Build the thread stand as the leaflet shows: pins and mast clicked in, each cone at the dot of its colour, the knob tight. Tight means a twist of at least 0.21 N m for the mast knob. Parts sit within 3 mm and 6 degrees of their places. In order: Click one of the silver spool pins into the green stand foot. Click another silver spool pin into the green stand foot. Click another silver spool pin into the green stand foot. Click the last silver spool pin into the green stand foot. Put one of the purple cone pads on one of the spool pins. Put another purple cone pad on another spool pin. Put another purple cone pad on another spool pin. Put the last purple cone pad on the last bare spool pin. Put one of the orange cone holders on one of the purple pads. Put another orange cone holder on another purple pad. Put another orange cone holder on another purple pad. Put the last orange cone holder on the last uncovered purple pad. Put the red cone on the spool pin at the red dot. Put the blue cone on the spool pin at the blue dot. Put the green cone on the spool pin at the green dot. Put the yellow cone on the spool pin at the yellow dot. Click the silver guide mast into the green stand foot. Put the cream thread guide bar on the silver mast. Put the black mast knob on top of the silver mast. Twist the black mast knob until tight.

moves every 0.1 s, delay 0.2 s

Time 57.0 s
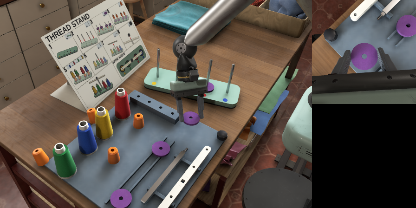C542 R532674422513585449403500475056e591563457

R498491513500502500500
R496483524500504500500
R495477533500505500500
R495473540500506500500
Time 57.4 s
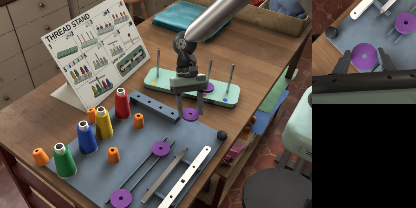C542 R531672426512585449403500477056e592563458

R494471543500507500500
R494470544500507500500
R493471543500507499500
R493471544500507499500
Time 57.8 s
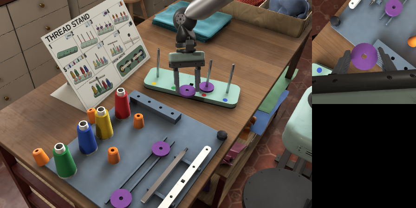C542 R528659444507585448401500487056e597559462

R493473545500507500500
R493478547499507500500
R493484548499507500500
R493492548500507500500
